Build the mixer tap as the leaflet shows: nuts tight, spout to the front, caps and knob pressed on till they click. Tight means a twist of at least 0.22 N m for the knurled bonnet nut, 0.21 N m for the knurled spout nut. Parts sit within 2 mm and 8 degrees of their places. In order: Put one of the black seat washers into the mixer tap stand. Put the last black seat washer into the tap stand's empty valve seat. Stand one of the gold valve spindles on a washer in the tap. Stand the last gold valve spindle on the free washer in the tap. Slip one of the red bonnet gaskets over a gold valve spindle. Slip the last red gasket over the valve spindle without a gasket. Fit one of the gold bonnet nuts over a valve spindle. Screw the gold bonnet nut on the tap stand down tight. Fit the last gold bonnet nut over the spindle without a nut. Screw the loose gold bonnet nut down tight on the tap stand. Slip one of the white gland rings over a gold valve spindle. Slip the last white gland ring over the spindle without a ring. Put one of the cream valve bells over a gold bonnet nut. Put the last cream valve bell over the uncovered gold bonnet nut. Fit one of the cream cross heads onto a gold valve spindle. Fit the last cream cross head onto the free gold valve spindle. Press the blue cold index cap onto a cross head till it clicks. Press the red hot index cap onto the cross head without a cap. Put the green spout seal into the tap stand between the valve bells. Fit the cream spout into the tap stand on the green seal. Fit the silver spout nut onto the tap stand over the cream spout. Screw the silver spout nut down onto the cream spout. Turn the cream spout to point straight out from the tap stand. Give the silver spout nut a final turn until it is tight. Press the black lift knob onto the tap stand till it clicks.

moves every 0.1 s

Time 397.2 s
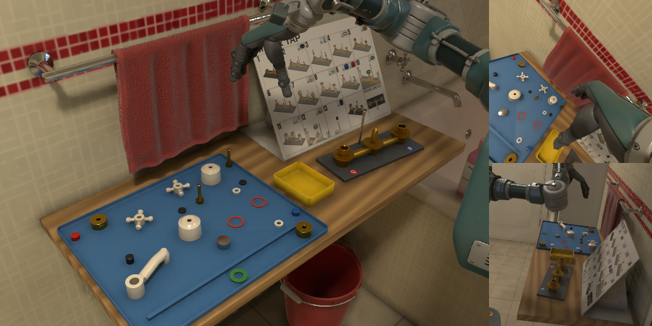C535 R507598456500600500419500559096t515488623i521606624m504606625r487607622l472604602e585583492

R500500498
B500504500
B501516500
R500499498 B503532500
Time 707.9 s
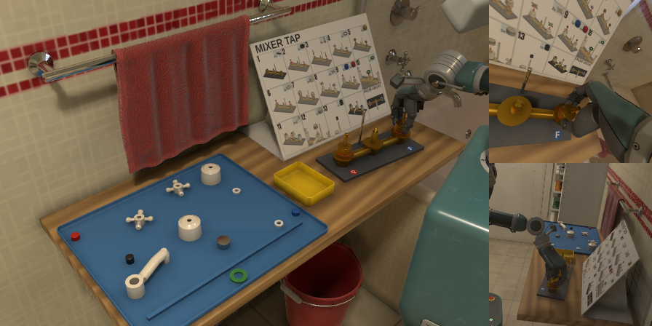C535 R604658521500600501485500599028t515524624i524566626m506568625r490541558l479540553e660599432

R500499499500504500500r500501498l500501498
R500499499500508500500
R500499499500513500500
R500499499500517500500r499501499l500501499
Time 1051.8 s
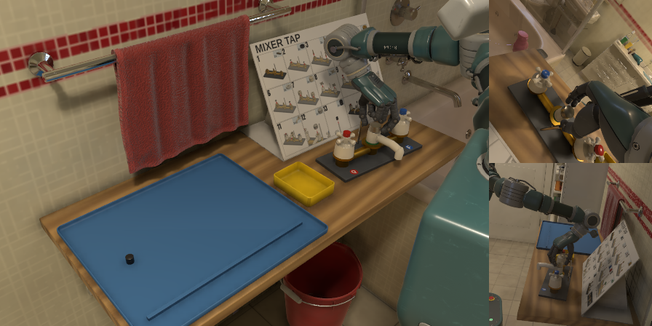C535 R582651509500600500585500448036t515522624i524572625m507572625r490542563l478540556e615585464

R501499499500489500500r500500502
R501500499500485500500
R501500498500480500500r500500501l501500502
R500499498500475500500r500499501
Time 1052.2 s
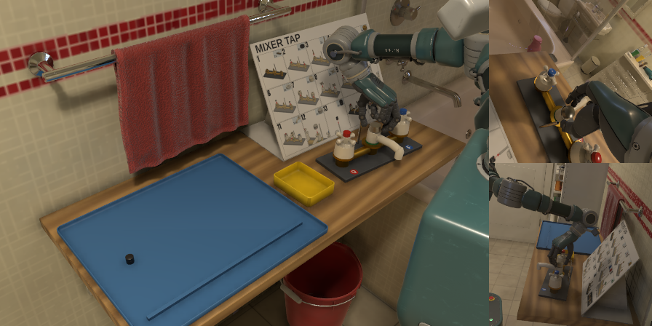C535 R582651509500600500594500466036t515522624i523572625m507572625r490541564l478540558e617585464

R500498498500470500500
R500499498500466500500r500499501
R500500498500464500500
R500499498500463500500
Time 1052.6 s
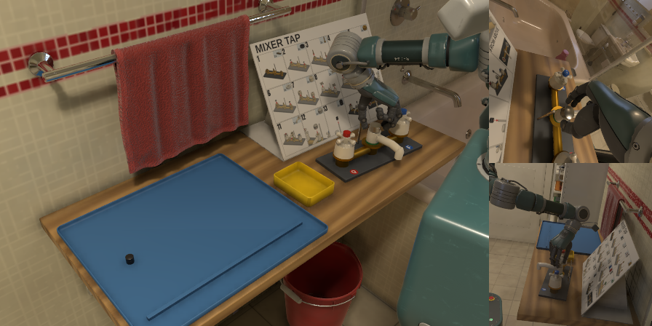C535 R582651509500600500599500511036t515522624i523572625m507572625r490540566l479540559e624586461

R500498498500463500500
R500499498501463500500
R500500499501463500500
R500499499500463500500
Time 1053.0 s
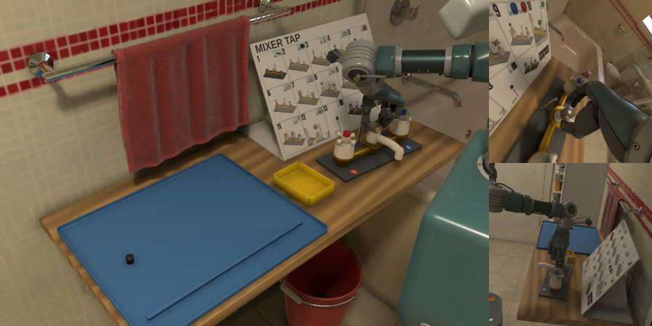C535 R582651509500600500580500560036t515522624i523572625m507572625r490540566l479540559e635589456

R501499498500464500500e530515480
R501499498500464500500e530518477
R500499498500465501500e528518477
R500499499500468501500e524515478
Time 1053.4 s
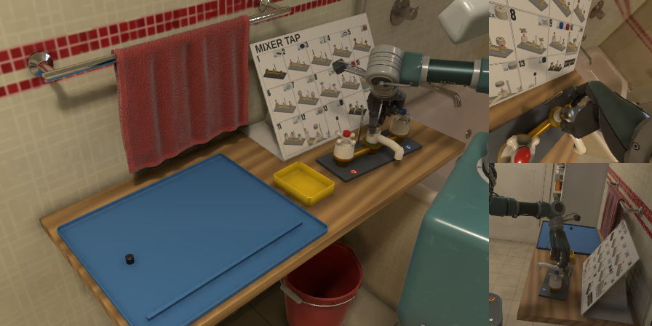C535 R582651509500600500541500591036t515522624i523572625m507572625r490540566l479540559e646596448

R500500499500473500500
R500500498501478500500
R500500498501484500500
R500500498500489501500
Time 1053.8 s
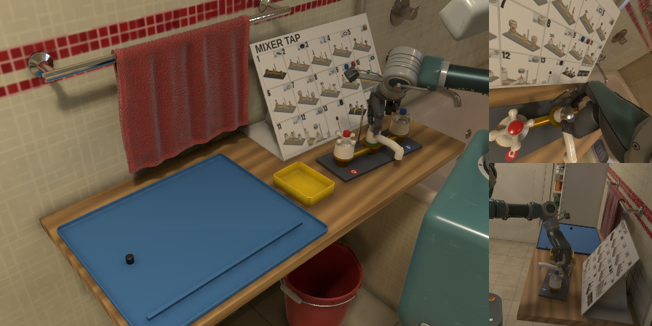C535 R582651508501600500510499600036t515522624i523572625m507572625r490540566l479540559e652599442

R500500499500493501500
hold
hold
hold
Rt500504500i500495500m500496500
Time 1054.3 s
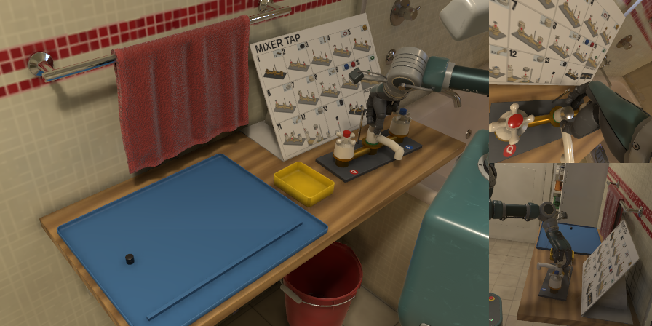C535 R582651508500600500504500600036t515522624i523572625m507572625r490540566l479540559e654600440

hold
Rt500504500i500495500m500496500
Rt500504500i500495500m500496500
Ri500495500m500496500
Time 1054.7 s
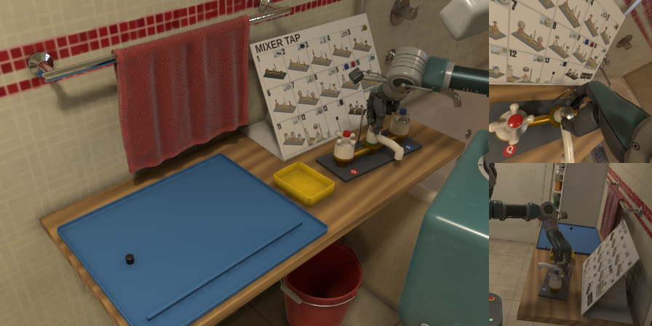C535 R582651508500600500504500600026t515526624i523566626m507567625r490540566l479540559e654600440

Rt500499500i500495500m500496500
Ri500499500m500496500
Rt500502500i500498500m499500500
Rt500507499i500496499m500499499r500500499l500500499
Rt500512498i499494498m500497498r500500497l500500497
Rt500508498i499496498
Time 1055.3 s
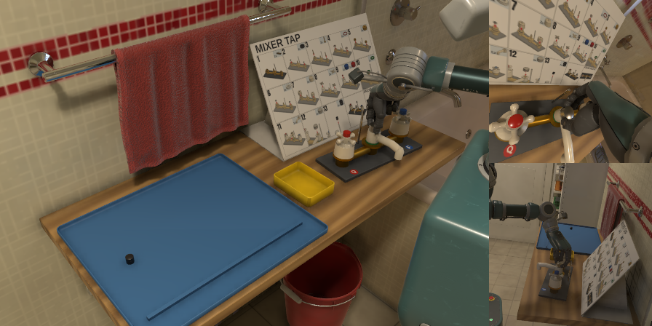C535 R582651508500600500504500600022t515527624i524563626m506565625r490540565l479540558e654600440

Rt500509498i499495498m500495499r500500497
Rr500500497l501501498
Rl501501498
Rt501508498i499495499m500497499r500500497l501501498
Rr500501497l500500498
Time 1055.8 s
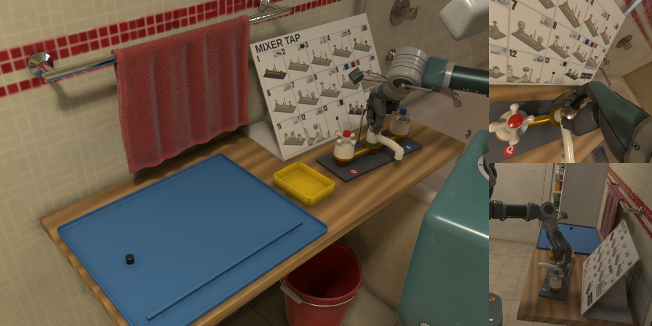C535 R582651508500600500504500600021t515527624i524562625m507564625r490540560l479540555e654600440

hold
R500499499500501500500r500501498l500500498
R500499499500504500500
R500499499500507500500
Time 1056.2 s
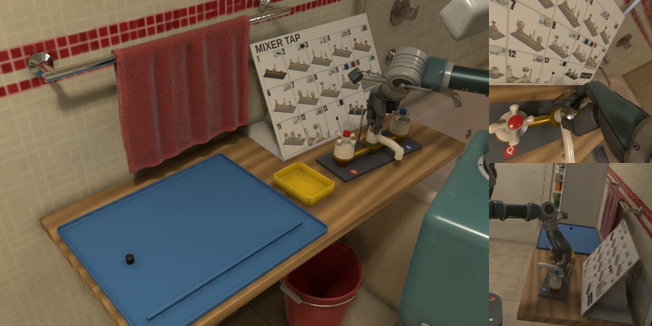C535 R582651508500600500506500600021t515527624i524562625m507564625r490541558l479541552e653599441

R500499499500511500500r500501499l500501499
R500499498500514500500
R500499498500516500500
R500499499500516499500
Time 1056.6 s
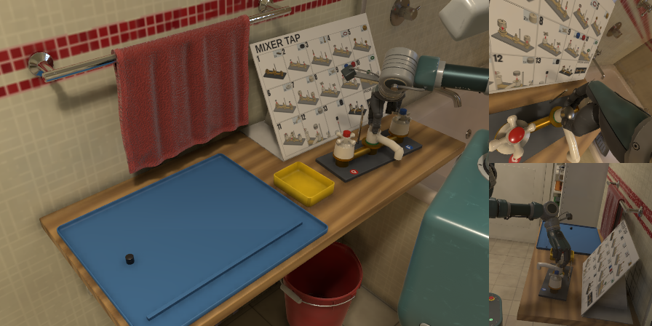C535 R582651508500600501524499597021t515527624i524562625m507564625r490542557l478541552e650597444

R500499499500516499500t501509498m499496499r500501499
R500498499500516500500
R500498499500515500500t502510498
R500499499499513500500m500495498
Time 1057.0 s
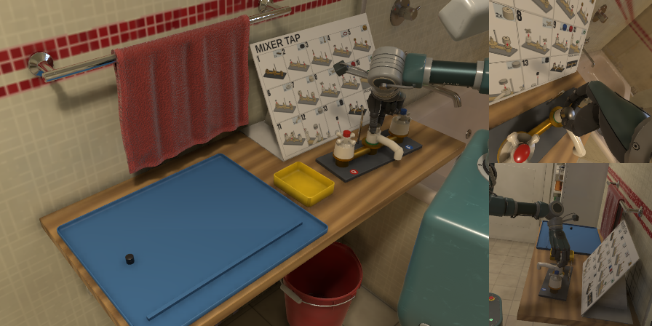C535 R582651509500600501544499590021t515527624i524562625m506564625r490543556l478542551e646594448

R500499498500510500500
R500498498500506500500
hold
hold
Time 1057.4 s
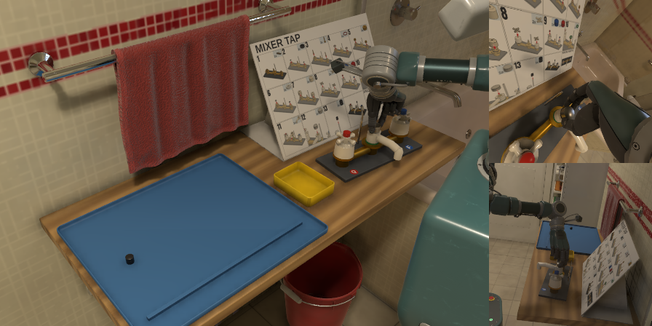C535 R582651509500600500553500585021t515527624i524562625m506564625r490543556l478542551e643593450

hold
hold
hold
R500498498
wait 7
R500498498500503500500
R499497498500507500500
R499497499500511500500
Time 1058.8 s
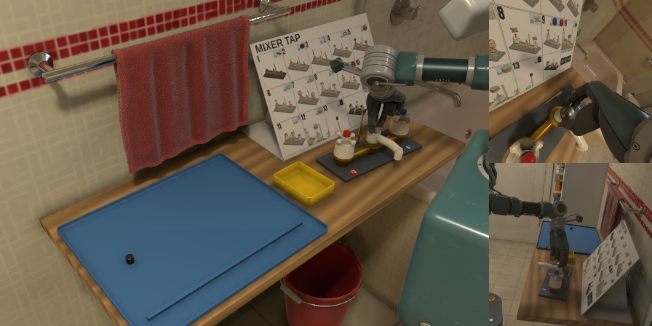C535 R582651508500600500556500583021t515528624i524563626m506564625r490543556l478542551e642593451

R500497499500515500500t502511497i499493498m500494498
R500497498500517500500
R500498498500519500500
R500498499500519500500
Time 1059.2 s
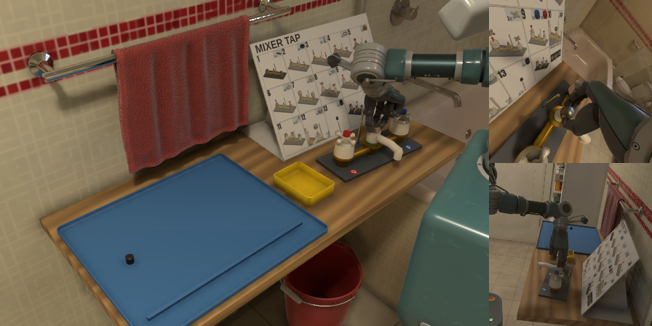C535 R582651508500600500574500568020t515528624i524562626m506565625r490543556l478542551e637590454

R500498499500520500500
R500498499500520500500
R500498499500519500500
R500498498500519500500
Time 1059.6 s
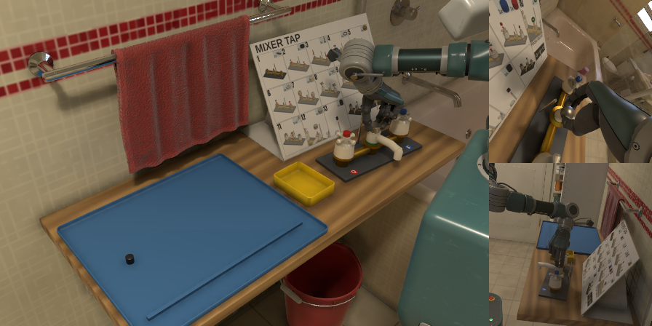C535 R582651509500600500589500545020t515528624i524562626m506565625r490543556l478542551e631588458

R500497498500519500500e485491506
R500497498500519500500
R500497498500519500500
R500498498500520500500
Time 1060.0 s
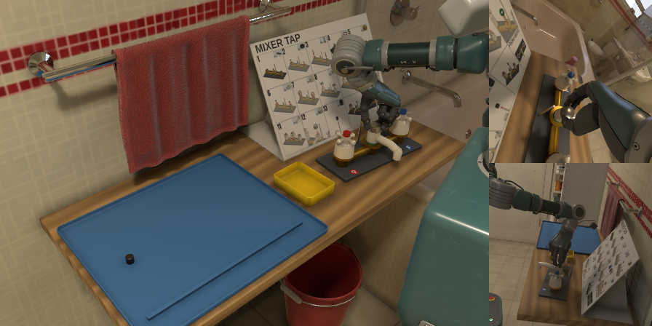C535 R582651508500600500598500520020t515528624i524562626m506565625r490543556l478542551e626585461

R500498498500520500500
R500498498500519500500
R500498498500519500500
R500497498501519500500
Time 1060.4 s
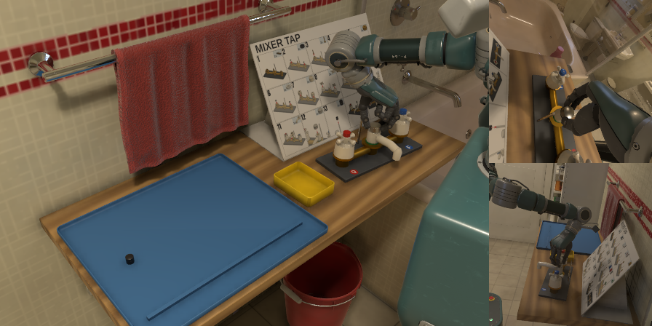C535 R582651508500600500600500492020t515528624i524563626m506565625r490543556l478542551e621585462

R500497498500519500500
R500498498500519500500e488495503
R500498499500519500500e489496503
R500497499501519500500
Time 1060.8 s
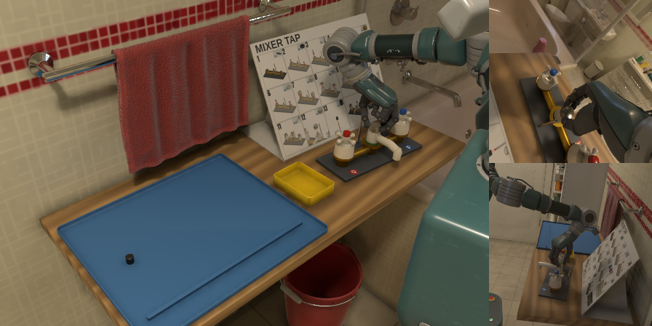C535 R582651508500600500594500466020t516528624i524563626m506565625r490543556l478542551e617584464

R500498498500517500500
R500498498500513500500
R500498498500509501500
hold
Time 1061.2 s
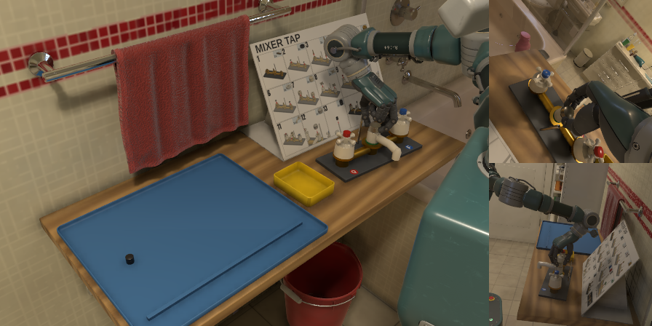C535 R582651508500600500586500448020t516528624i524563626m506565625r490543556l478542551e615584464

R500498499500502500500
hold
hold
hold
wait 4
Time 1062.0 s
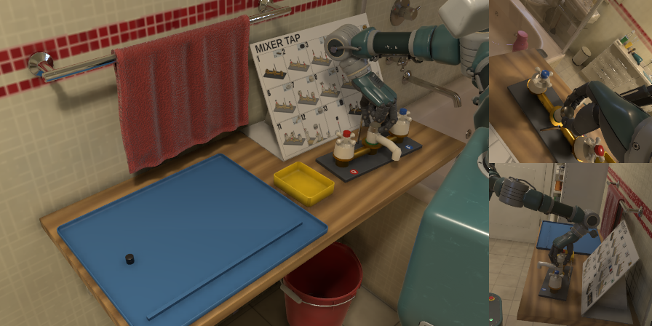C535 R582651509500600500585500447021t515528624i524563626m506565626r490543556l478542551e615584464

Rt501508498i498494498m500494498
Rt501503499i499498499m500498499
Rt500499500i500501500m500501500
Rt500499500m500501500
Rt500498500i500501500m500502500
Rt500497500i500502500m500502500
Rt500495500i500506500m500505500r500500501l500500501
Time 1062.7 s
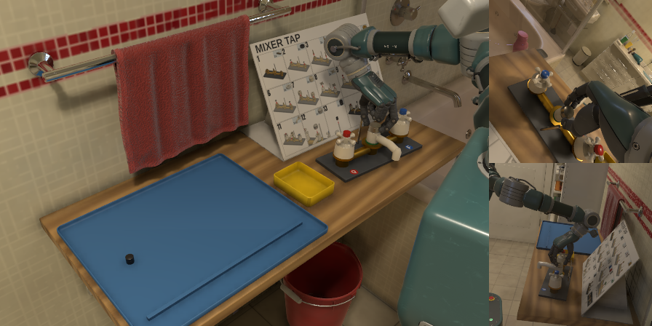C535 R582651509500600500585500447027t515526624i525566626m506568626r490543556l478542551e614584464

Ri499509499m500505499r500499502
Ri499506499r500498506l501498505
Ri499502500m500501500r500499504l500499504
R501499498500499500500
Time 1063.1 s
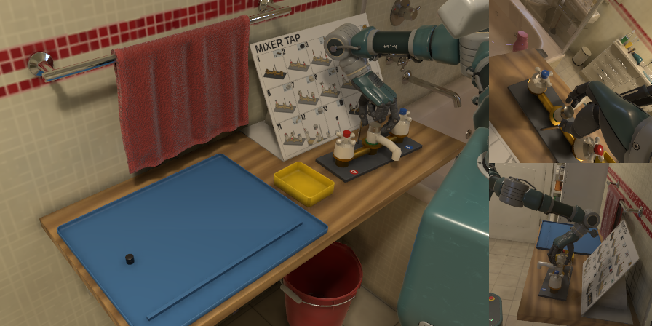C535 R582651509500600500585500447035t515522624i524573625m506572625r490541561l478540556e614584464

R500499498500496500500i500499500r500500502l500500502
R500499498500492500500
R500499498500487500500r500500502l500500502
R501499498500483500500r500500502
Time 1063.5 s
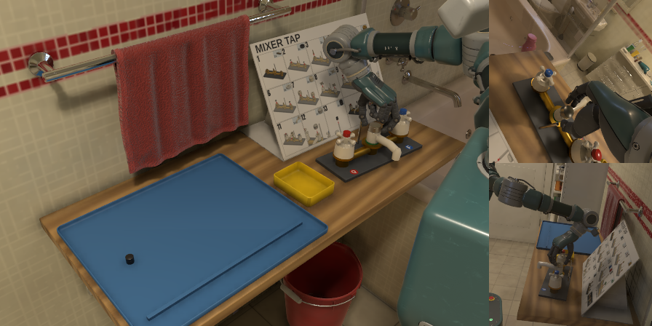C535 R582651508500600500591500459035t515522624i524572625m506572626r490541563l478540558e616584464

R501499498500478500500l500500501
R500499498501473500500r500499502l501499502
R500499499501468500500r500499502
R500499499500465500500
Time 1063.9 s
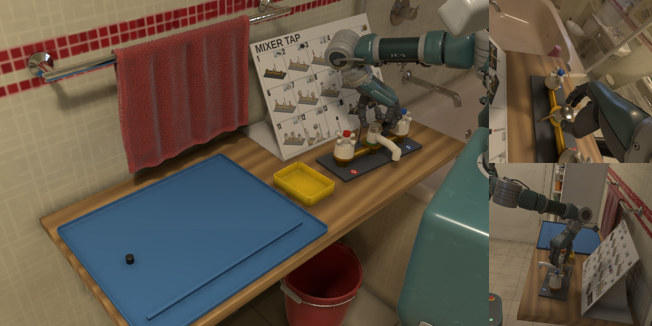C535 R582651508500600500600500498035t515522624i524572625m506572626r490540566l479539560e621585462

R501499499500464500500
R500499498500464500500
R500500498500463500500
R500500498500463500500
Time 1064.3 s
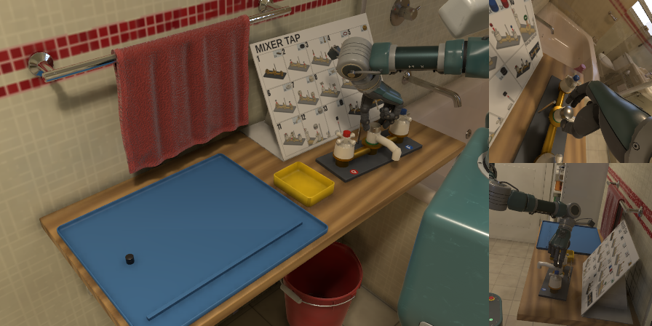C535 R582651508500600500588500548035t515522624i524572625m506572626r490540566l479539560e630587458

R500500499500463500500
R500499499500463500500e530516481
R500499498500463501500e531519478
R501499498501464501500e530520476
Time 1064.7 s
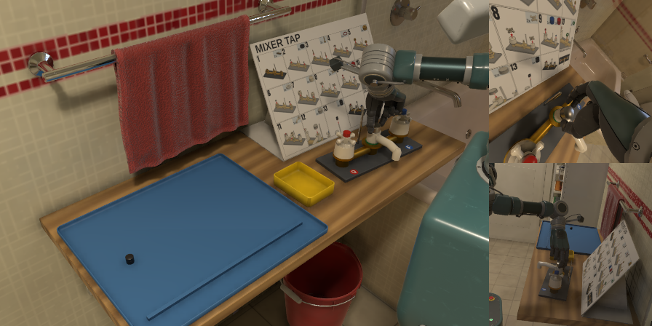C535 R582651508500600500553500585035t515522624i524572625m506572626r490540566l479539560e642593451

R501499499501467500500e526516478
R500499499500470500500e521514480
R500500498500476500500
R499500497500480501500
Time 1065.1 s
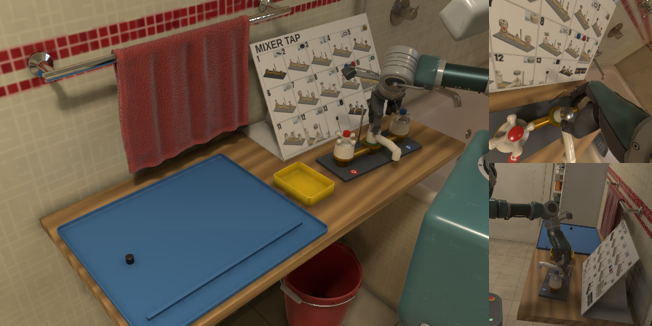C535 R582651508501600500516500599035t515522624i524572625m506572626r490540566l479539560e651599443

R500500497500485500500
R500499498500490500500
R500500498501495500500
hold
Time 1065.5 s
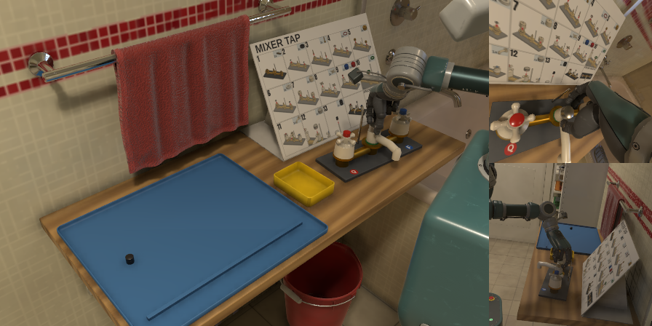C535 R582651508500600500503500600035t515522624i524572625m506572626r490540566l479539560e653600440

hold
Rt500501500i500498500m500497499
Rt500504500i500496500m500494499
Ri500496500m500495500
Ri500496500m500496500
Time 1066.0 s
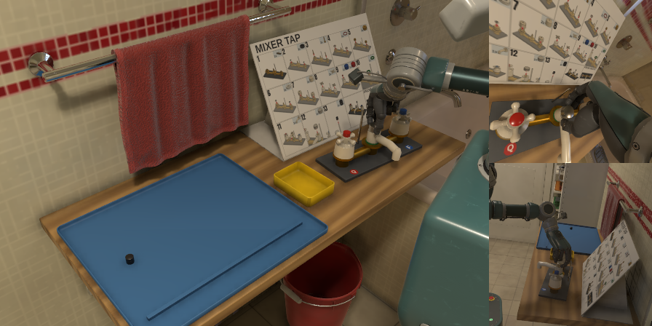C535 R582651508500600501503499600028t515525624i524569625m506567625r490540566l479539560e654600440

Rt500503500i500496500m500496500
Rt500503500i500496500m500495500
Rt500503500i500496500m500501500
Rt500499500i500499500m500499500
Rt500504499i500498499m500497498r500500499l500500499
Rt500507498i499497499m500494498r500500497l500500497
Rt500504499i499498499m500497499
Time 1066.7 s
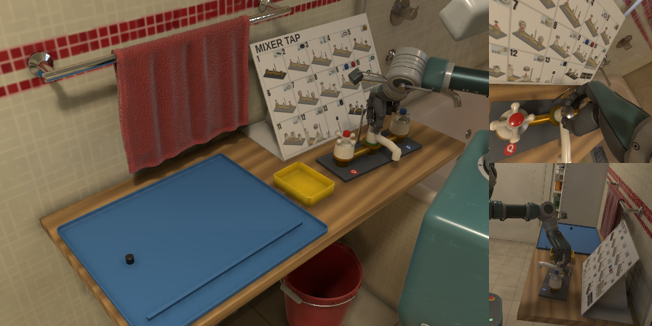C535 R582651508500600500504500600022t515528624i524565625m506565625r490540564l479539558e654600440

Rt500504499i499498499m500497499r500500497
Rt500505499i500497499m500496499r500500497l501500498
Rt500506499l501501498
Rr500500497l501501498
Rr500500497l500500498
Rl500500498
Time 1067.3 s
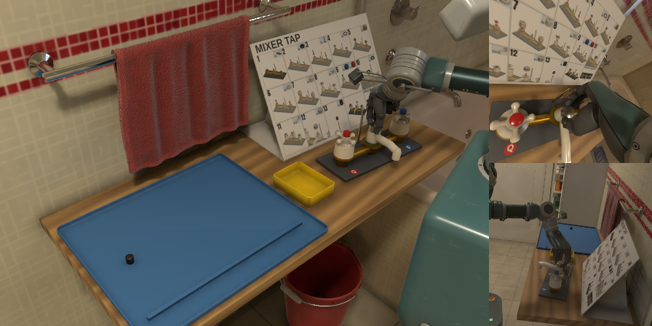C535 R582651508500600500504500600022t515528624i524565625m506565625r491540559l479540554e654600440

Rr500501498l500500498
R500499499500503500500
R500499499500506500500
R500499499500511500500r499501499l500501499
R499499499500515500500
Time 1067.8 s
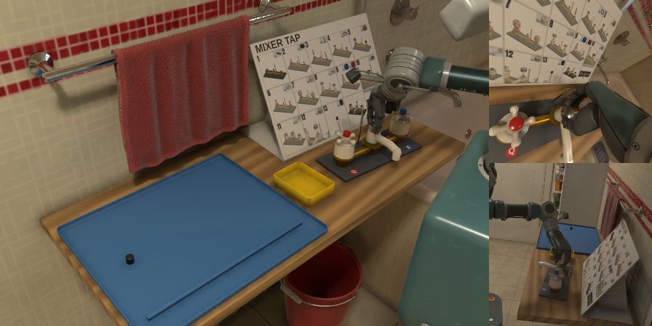C535 R582651508500600500511500599022t515528624i524565625m506565625r490541558l479540552e652599442

R499499499500518500500
R500499499500520500500t502505499r500501499l500501499
R500499499500521500500
R500499499500521500500r500501499
